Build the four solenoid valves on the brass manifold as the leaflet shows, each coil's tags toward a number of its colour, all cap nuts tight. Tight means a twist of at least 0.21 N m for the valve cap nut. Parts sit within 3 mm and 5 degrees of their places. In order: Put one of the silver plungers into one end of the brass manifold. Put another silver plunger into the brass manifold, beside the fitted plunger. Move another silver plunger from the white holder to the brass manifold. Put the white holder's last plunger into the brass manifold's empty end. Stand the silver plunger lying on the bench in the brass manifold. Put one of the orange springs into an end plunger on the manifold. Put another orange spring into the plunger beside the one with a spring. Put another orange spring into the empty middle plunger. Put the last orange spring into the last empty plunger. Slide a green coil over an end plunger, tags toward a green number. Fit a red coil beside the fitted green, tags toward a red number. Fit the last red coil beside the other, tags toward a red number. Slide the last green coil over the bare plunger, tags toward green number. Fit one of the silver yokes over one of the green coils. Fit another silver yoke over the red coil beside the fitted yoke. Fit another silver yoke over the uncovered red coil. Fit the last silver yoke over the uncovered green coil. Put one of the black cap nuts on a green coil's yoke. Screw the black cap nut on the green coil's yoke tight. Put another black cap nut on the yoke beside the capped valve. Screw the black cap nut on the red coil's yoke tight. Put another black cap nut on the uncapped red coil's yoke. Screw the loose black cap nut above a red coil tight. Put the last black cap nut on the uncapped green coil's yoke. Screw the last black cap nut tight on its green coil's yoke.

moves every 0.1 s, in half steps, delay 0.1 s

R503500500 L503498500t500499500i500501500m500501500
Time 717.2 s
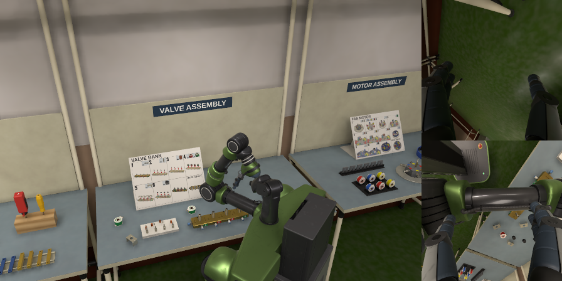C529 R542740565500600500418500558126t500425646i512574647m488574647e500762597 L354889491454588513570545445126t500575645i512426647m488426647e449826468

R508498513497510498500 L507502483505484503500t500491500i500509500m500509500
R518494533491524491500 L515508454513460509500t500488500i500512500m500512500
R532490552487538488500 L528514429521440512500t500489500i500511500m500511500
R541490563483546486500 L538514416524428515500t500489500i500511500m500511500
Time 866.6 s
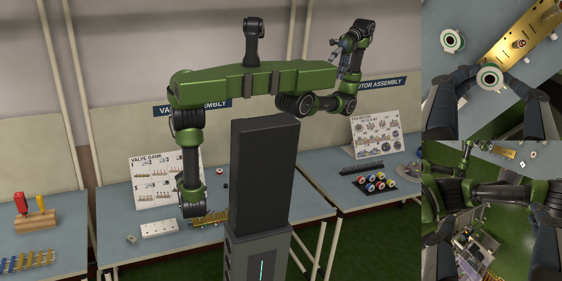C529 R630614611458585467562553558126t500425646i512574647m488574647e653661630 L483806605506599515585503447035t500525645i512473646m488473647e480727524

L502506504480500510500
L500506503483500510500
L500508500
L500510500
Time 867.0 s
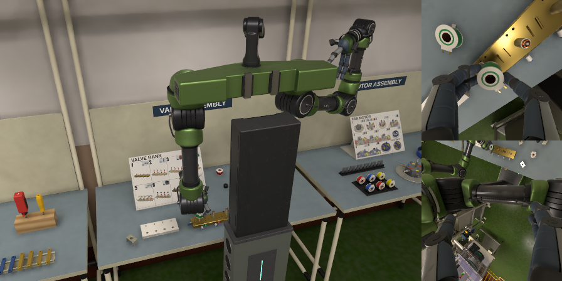C529 R630614611458585467562553558126t500425646i512574647m488574647e653661630 L483807606499600504584503447035t500526645i512474646m488473647e478728530

L500512497
L500514497500500500500
L500514497
L500512497
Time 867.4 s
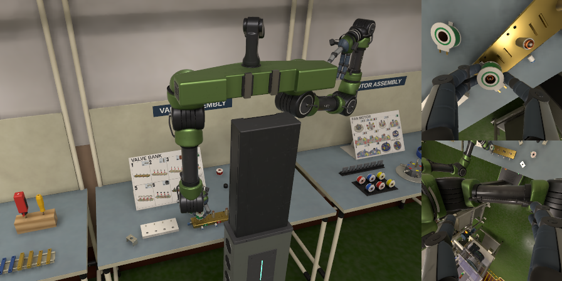C529 R630614611458585467562553558126t500425646i512574647m488574647e653661630 L483809606498600502585503447035t500526645i512474646m488473647e478728532

L500512497
L500512497
L500512497
L500512497
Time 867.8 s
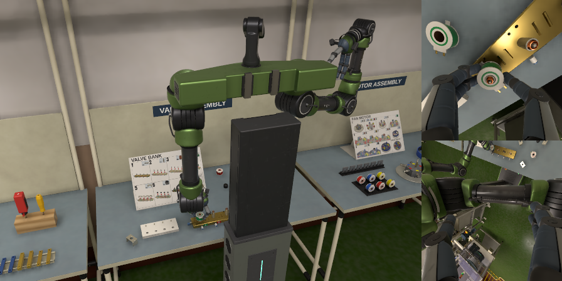C529 R630614611458585467562553558126t500425646i512574647m488574647e653661630 L483812606498600502584503447035t500526645i512474646m488473647e478728533

L500512497
L500512497
hold
L500504497
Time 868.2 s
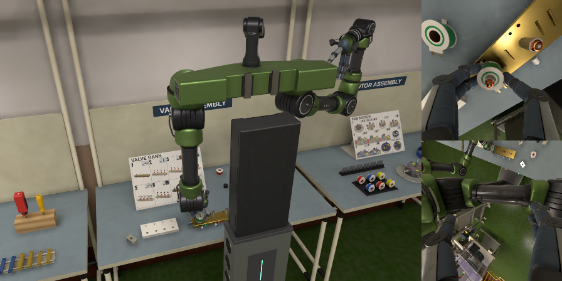C529 R630614611458585467562553558126t500425646i512574647m488574647e653661630 L483814606498600502584503447035t500526645i512474646m488473647e478728533

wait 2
Lt500492498i500507498m500508498
Lt500501500i500501500m500501500
Lt500502500i500499500m500499500
Lt500503500i500497500m500497500
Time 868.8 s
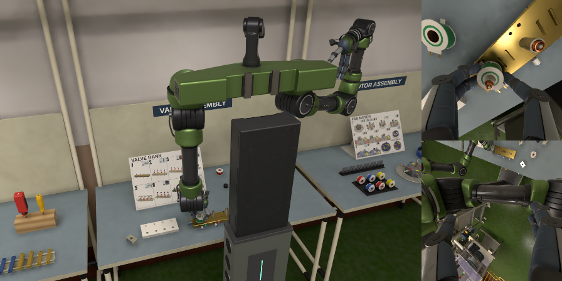C529 R630614611458585467562553558126t500425646i512574647m488574647e653661630 L483815606498600502584503447037t500527645i512473646m488472647e478728534

Lt500503500i500496500m500496500
Lt500508500i500492500m500492500
Li500491500m500495500
L498500499i500495500
hold
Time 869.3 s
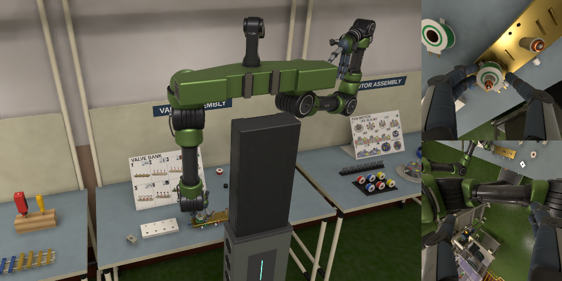C529 R630614611458585467562553558126t500425646i512574647m488574647e653661630 L483815605498600502584503447051t500534645i512466646m488466647e478728533

Lt500501500
L498496499
L500488497
L500476497
L500466497
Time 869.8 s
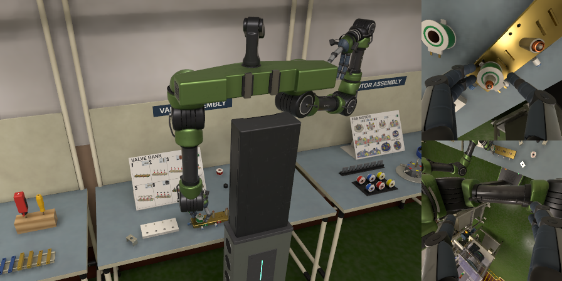C529 R630614611458585467562553558126t500425646i512574647m488574647e653661630 L483814606498600502584503447054t500536645i512464646m488465647e478728533

L497448500500492500500
L493428500500480500500
L486400500500462500500
L476376495500446500500
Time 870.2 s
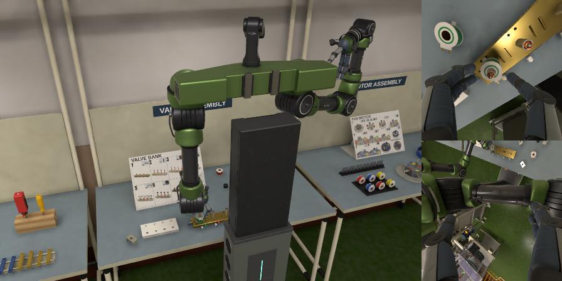C529 R630614611458585467562553558126t500425646i512574647m488574647e653661630 L483806606497600502587503451054t500536645i512464646m488465647e478728530

L466360486500434500500
L457356471500426500500
L448360463501422498500
L436368462501420498500
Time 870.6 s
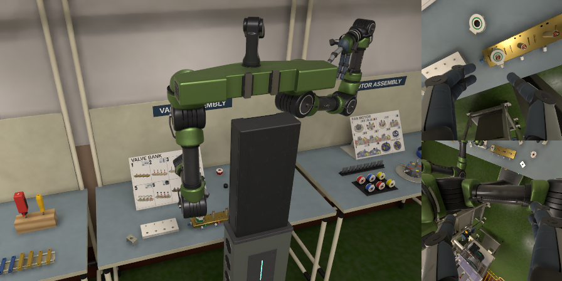C529 R630614611458585467562553558126t500425646i512574647m488574647e653661630 L478782604497600501599503485054t500536645i512464646m488465647e481727522

L421378466504420501500
L405390471506420502500
L389400470509420504500
L375410462508422506500
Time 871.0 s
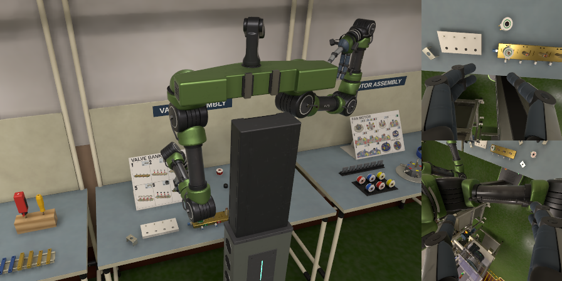C529 R630614611458585467562553558126t500425646i512574647m488574647e653661630 L465760599497600502594502533054t500536645i512464646m488465647e489725518

L367424445508424506500
L369440426505426506500
L384460405505424503500
L400480385500422500500
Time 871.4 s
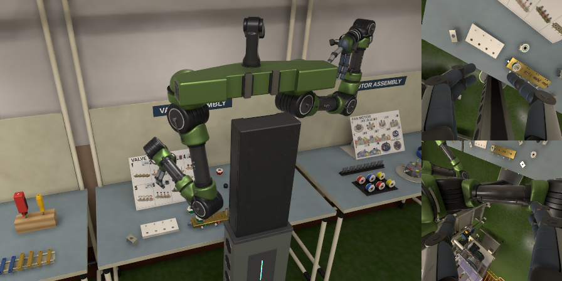C529 R630614611458585467562553558126t500425646i512574647m488574647e653661630 L440745589493600505565501576054t500536645i512464646m488465647e496726527

L423498374498420496500
L443510373496420492500
L452516382497420490500
L449518392498420489500
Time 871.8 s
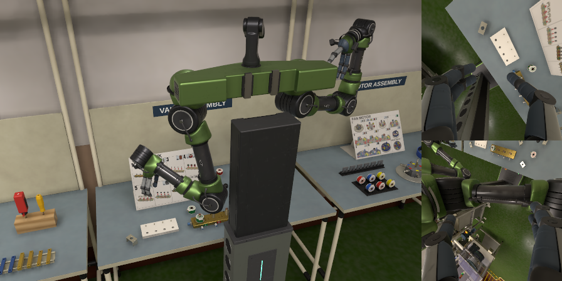C529 R630614611458585467562553558126t500425646i512574647m488574647e653661630 L428744570494600503528499596054t500536645i512464646m488465647e502725534

L437516399499420492500
L420510399498418496500
L405504395498420499500
L393500392497422500500
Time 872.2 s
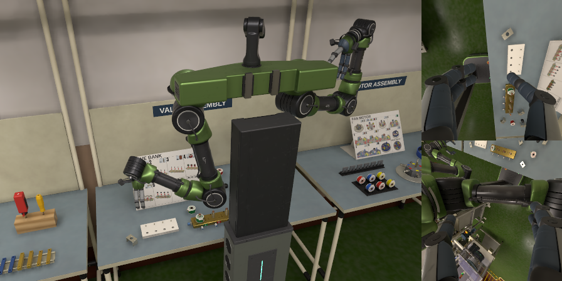C529 R630614611458585467562553558126t500425646i512574647m488574647e653661630 L418746552499600501479499598054t500536645i512464646m488465647e500726542

L390500389497424500500
L393502389497428500500
L406504398499436502500
L421504414499450502500
